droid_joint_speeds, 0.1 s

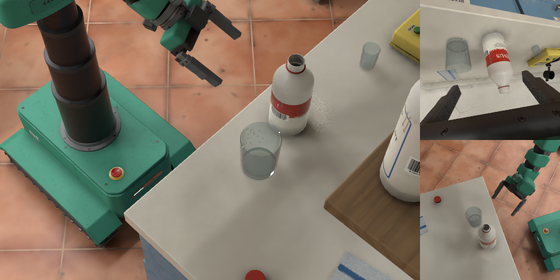R joints 11 7 21 34 -33 -4 -30, 591 2 191, 69 34 -64, -44 90 1, 110. Torso joints 403. Camera 1157 -602 1171, -39 38 -84, 72 70 -1

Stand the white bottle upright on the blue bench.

[0.04, -0.03, 0.01, -0.01, -0.01, 0.05, 0.00, 0.00, 0.000]
